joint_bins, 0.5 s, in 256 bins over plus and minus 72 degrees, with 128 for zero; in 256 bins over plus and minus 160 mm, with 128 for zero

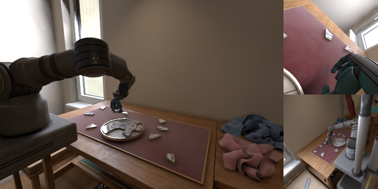R joints 77 74 76 105 -49 55 -64, 445 -57 828, -2 -10 -99, 24 96 -10, 19, tips 13 17 90, 14 61 91, 5 36 62. Torso joints 526. Base. Camera -101 -534 1096, 85 49 -22, 50 -87 1

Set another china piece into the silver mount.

90 143 128 85 134 141 111 65 128 127 129 128 131 129 128 127 129 128 128 128 128
